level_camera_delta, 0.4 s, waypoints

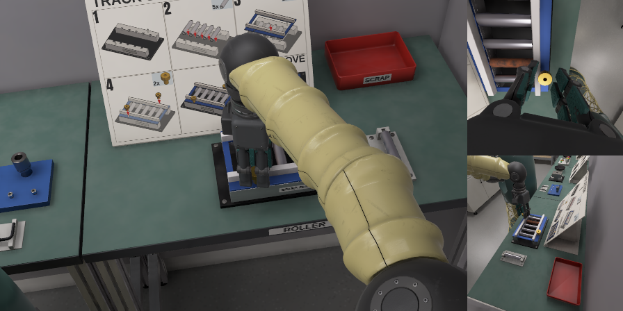R -15 766 652, 0 100 -2, -15 -2 -99, 35. Camera 1700, -5 74 67, 100 7 0

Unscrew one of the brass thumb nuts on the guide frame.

R500500499500556500500
